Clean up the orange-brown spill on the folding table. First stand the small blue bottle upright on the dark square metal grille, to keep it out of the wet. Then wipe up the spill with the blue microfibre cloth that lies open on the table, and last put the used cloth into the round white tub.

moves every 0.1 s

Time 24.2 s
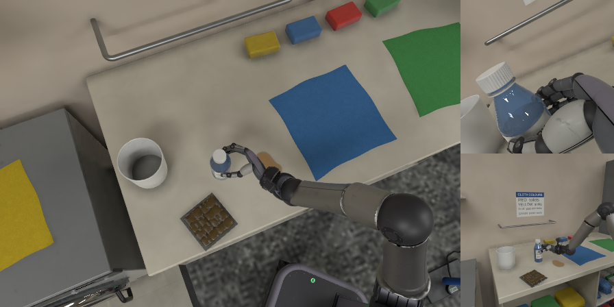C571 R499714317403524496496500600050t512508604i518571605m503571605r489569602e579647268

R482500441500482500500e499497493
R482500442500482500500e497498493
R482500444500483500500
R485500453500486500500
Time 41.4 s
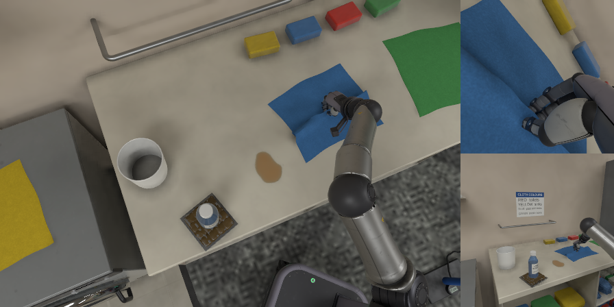C571 R583741367504600504458498591000t511535603i517546604m501546604r489543603e565668284

R498483498i499478488
R491475495t507533478i499477488m503489495r500498500
R483472489
R469479481500499501500t507532479
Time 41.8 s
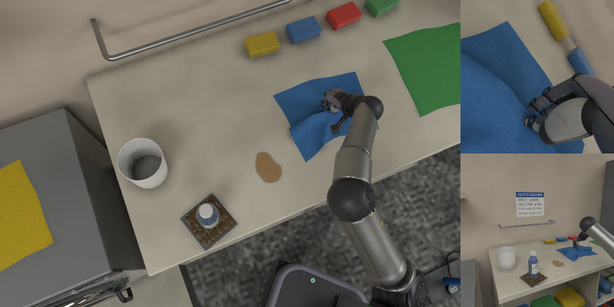C571 R580734366504600503458499591000t511538602i518545605m501544604r489540603e562666280

R459489475499499501500i498477487m503489494r500499500
R452497471499498501500t507532478i498476487m503488494e478495469
R450500470499498501500t507532478
R450500470499498501500
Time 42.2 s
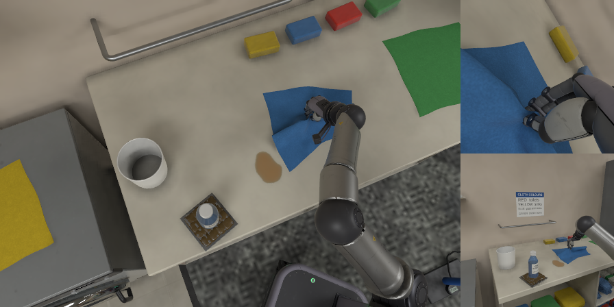C571 R564732357503600503456499590000t513538602i519545605m506544605r489540603e554664269

R450500470i497477487
R449500470499499501500
R449500470498498502500
R450501470
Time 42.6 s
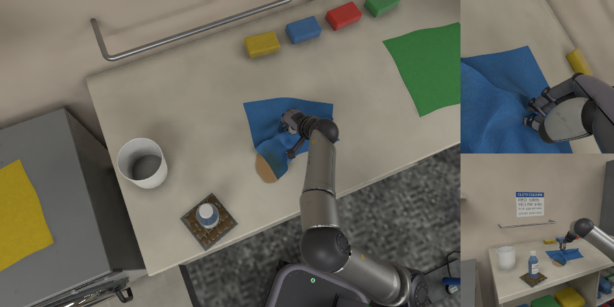C571 R548732348502600502455499589000t513538602i519545605m506544605r489539603e546665257

R452500472499498502500
R460500476
R470500482499499501500
R483500489
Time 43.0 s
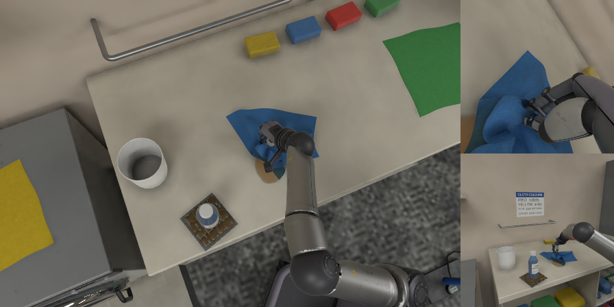C571 R530732338500600500453500588000t513538602i519545605m506544605r489539603e542668248

hold
hold
hold
hold
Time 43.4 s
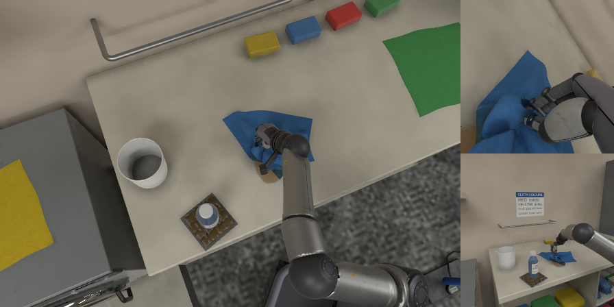C571 R528733337500600499453500588000t513538602i519545605m506544605r489539603e541668247

hold
hold
hold
hold
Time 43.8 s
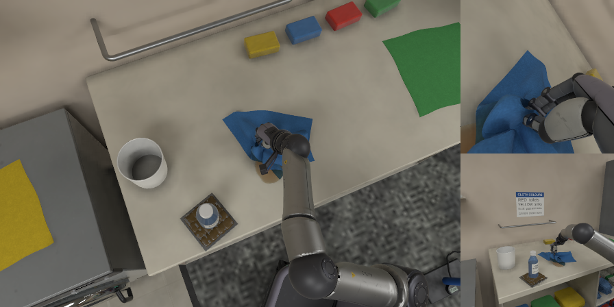C571 R528732337500600499453500588000t513538602i519545605m506544605r489539603e541668247

R501506497e503496502
R502515496e506492504
R504521493e509489506
R506522490e510487505
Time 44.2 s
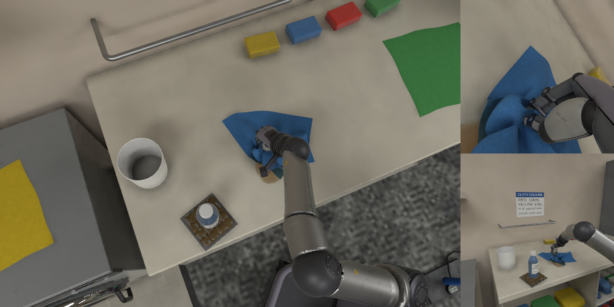C571 R529737336500600500453500588000t513538602i519545605m506544605r489539603e543666248

R510516482e515480500
R514508474e521473494
R518504467e528468491
R519503465e531468491
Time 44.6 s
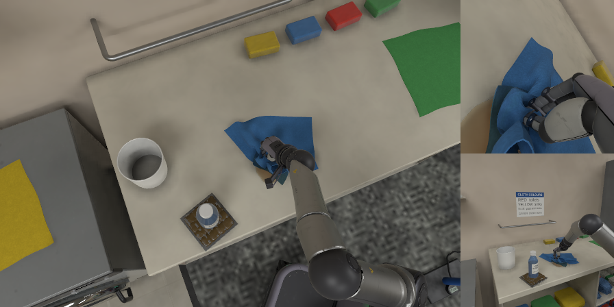C571 R533740329499600500453499588000t513538602i519545605m506544605r489539603e550657247

R518503465e533470492
R516503465e527477488
R509503465e517486482
R499503469e510492482
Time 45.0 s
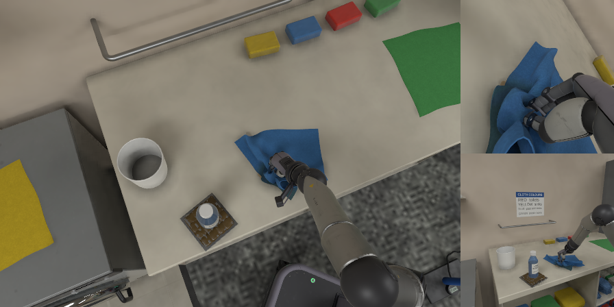C571 R538740317499600500453499588000t513538602i519545605m506544605r489539603e560648242

R487503483e505496494
R478503500e501500508
R475503516e496504520
R476503527e490509523
